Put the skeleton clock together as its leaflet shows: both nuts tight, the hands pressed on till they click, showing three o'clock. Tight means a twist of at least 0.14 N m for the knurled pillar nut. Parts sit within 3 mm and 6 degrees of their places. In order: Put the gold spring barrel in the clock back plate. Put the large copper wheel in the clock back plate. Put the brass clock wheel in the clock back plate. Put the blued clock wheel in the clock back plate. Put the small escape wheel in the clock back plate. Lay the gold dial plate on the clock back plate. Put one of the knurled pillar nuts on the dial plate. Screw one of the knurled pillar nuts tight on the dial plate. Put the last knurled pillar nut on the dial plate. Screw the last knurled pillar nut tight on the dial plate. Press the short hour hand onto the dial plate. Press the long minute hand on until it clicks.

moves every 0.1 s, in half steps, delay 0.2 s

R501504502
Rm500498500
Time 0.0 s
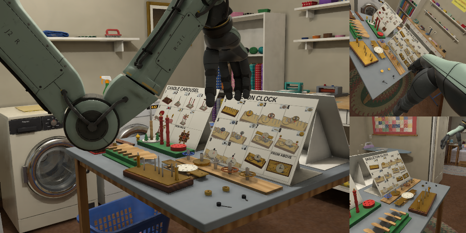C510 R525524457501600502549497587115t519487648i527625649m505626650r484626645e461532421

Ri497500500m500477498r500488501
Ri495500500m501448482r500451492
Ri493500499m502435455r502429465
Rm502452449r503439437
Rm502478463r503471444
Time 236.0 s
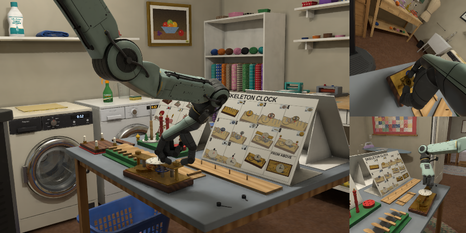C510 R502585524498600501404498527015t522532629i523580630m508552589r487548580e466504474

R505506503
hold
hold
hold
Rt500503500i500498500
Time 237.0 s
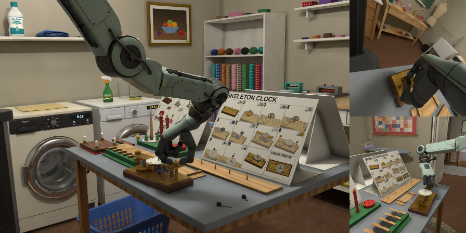C510 R502585523498600500402498521009t522536629i524576630m508552589r487548580e468502477

Rt500498500i500499500
Rt500501498i501497498m500500499r500500499
Rt500504497i501493497m500500496r500500496
Rt500506497i501492496
R505508503500504500500i501493497m500500496r500500496
R507506505500518500500t501506498i502492497m500500496r500500497
R507506505500540500500m500500496r500500497
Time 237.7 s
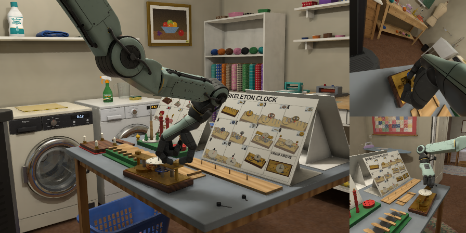C510 R501585523498600499402498522006t522538627i524573630m508552586r487548576e468502477

R507506502501566502500m500500496r500500497
R506508501501586502500m500500496r500501497
R506508501500594500500m500500496r500501497
R506508501502594499500
R506508501502590499500m500501497r500501497
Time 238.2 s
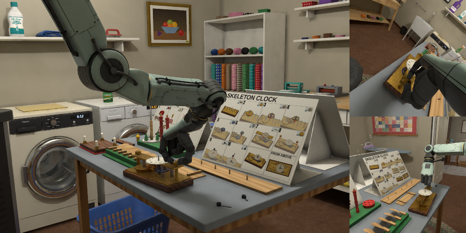C510 R501585522498600500430498571006t523538627i525574631m508552579r487549571e459510466

R506508501502586499500
R506508501502578499500
R504508499502566499500m500501499r500502499
R503508500499560498500
R504508502499558498500
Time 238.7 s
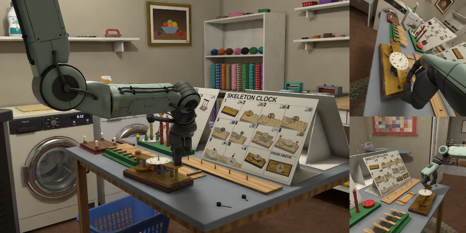C510 R499585521499600502503498600006t523538627i525573630m508553576r487550568e437517451

R503508500502552499500
R503508500502546499500
R501508502499544498500
R501510502499544498500
R501510502500544500500
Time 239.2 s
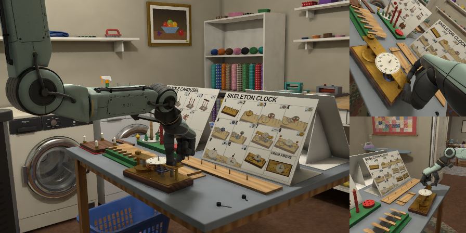C510 R497585521500600502551498586007t523538627i525573630m508554575r487552567e426518444

R501510502500544500500
R501510502500544500500
R501510502499544498500
R500510503497544500500
R500510503498546501500
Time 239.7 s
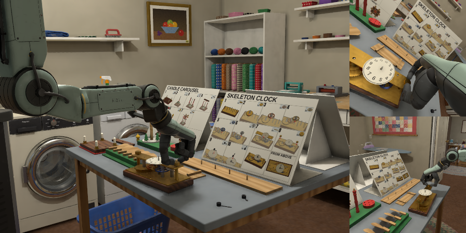C510 R496585522501600502582497557007t523538627i525573630m508554575r487552567e423518442

R500508503500548500500
R500508503499548498500
R500510503497552500500
R500510503498560501500
R500510503498566501500
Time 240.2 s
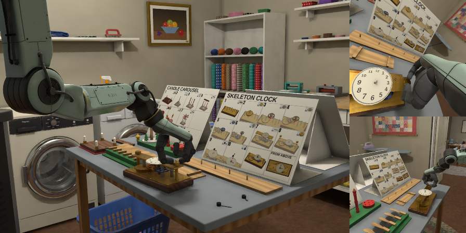C510 R496585523503600501599497515007t522538627i525573631m508554575r487552567e426518445

R501510504498572501500
R499510506498578501500
R499510506497582500500
R499510506497586502500
R501510507497588502500
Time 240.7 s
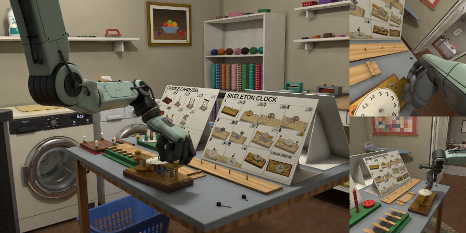C510 R496585525503600501586498449007t522538627i525573630m508554575r487552567e433517460

R500512510497590502500
R500512510497588502500
R503512510500580503500t502505499i501491496
R504514512500568503500
R504514512500546503500
